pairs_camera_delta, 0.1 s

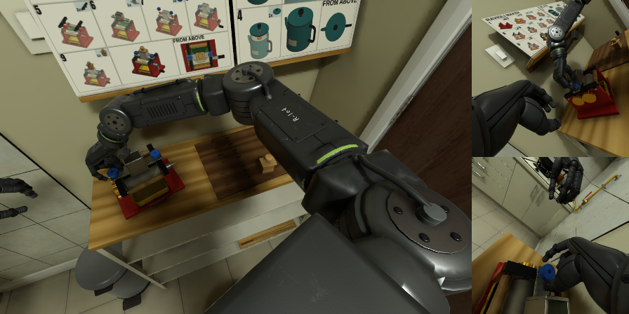R -346 45 571, 0 64 77, -97 19 -16, 16, tips 1 19 105, 24 57 106, 6 37 61, -8 34 55, -18 33 49. L -462 98 449, 16 25 95, -33 93 -19, 20, tips 12 -23 104, 18 -56 105, 3 -55 105, -10 -56 102, -23 -58 92. Base. Head -38 50. Camera 607, 0 -65 -76

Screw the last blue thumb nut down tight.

R: grip=-12 thumb thumb_x=-1 thumb_y=+9 thumb_z=+0 index index_x=+2 index_y=-9 index_z=-1 ring ring_x=+0 ring_y=+0 ring_z=+0 little little_x=+0 little_y=+0 little_z=+0 | L: position x=+0 y=+0 z=+0 rotation rx=+0.0 ry=+0.0 rz=+0.0 grip=+1 thumb thumb_x=+0 thumb_y=+0 thumb_z=+0 index index_x=+0 index_y=+0 index_z=+0 middle middle_x=+0 middle_y=+0 middle_z=+0 ring ring_x=+0 ring_y=-1 ring_z=+0 little little_x=+0 little_y=-1 little_z=+0 | base forward=+0 left=+0 turn_left=+0.0 | head pan=+0.1 tilt=+0.0
